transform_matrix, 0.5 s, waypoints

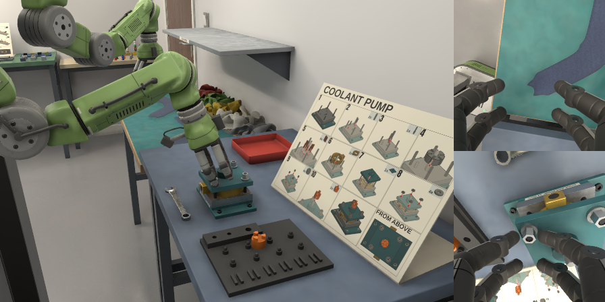R 466 -101 94, 36 -3 -93, 6 100 0, 19, tips 18 -18 147, 18 17 146, -18 16 146, -18 -16 146. L 296 561 172, 0 0 -100, 92 39 0, 55, tips 19 35 146, 18 -36 146, -18 -35 147, -18 35 146. Base. Camera 369 -899 481, 13 92 -38, 99 -14 -1
right matrix: -0.929 0.063 0.365 0.466 0.058 0.998 -0.026 -0.101 -0.366 -0.003 -0.931 0.094; gripper: 0.019; thumb: 0.018 -0.018 0.147; index: 0.018 0.017 0.146; middle: -0.018 0.016 0.146; ring: -0.018 -0.016 0.146
left matrix: -0.387 0.922 0.000 0.296 0.922 0.387 -0.001 0.561 -0.001 -0.001 -1.000 0.172; gripper: 0.055; thumb: 0.019 0.035 0.146; index: 0.018 -0.036 0.146; middle: -0.018 -0.035 0.147; ring: -0.018 0.035 0.146
base: 0.000 0.000 0.000

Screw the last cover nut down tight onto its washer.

right matrix: -0.443 -0.879 0.177 0.458 -0.816 0.477 0.326 -0.088 -0.371 0.000 -0.928 0.094; middle: -0.018 0.017 0.147; ring: -0.018 -0.018 0.147
left matrix: -0.387 0.922 0.000 0.296 0.922 0.387 0.000 0.561 0.000 -0.001 -1.000 0.172
